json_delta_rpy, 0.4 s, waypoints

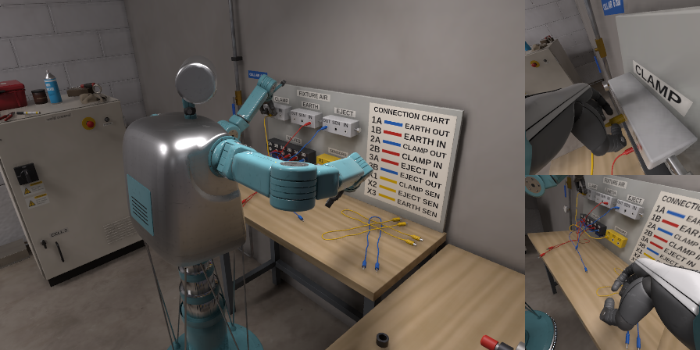R 315 -351 230, -18 39 -90, 91 42 0, 8, tips 17 30 106, 18 63 108, 7 44 74. L 666 327 318, 43 -5 -90, 4 -100 7, 12, tips 17 -28 106, 18 -66 108, 6 -44 72. Base. Camera -460 -1013 790, 56 72 -41, 77 -64 -6

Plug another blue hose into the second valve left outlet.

{"right": {"position": {"x": -0.1, "y": 0.0, "z": 0.1}, "thumb": {"thumb_x": 0.0, "thumb_y": -0.1, "thumb_z": 0.0}, "index": {"index_x": -0.1, "index_y": -0.3, "index_z": -0.1}, "middle": {"middle_x": 0.0, "middle_y": 0.1, "middle_z": -0.3}}, "left": {"position": {"x": -55.1, "y": -0.8, "z": 37.7}, "thumb": {"thumb_x": 0.2, "thumb_y": -0.3, "thumb_z": 0.0}, "index": {"index_x": 0.3, "index_y": -0.3, "index_z": -0.3}, "middle": {"middle_x": -0.3, "middle_y": 0.4, "middle_z": 1.5}}}
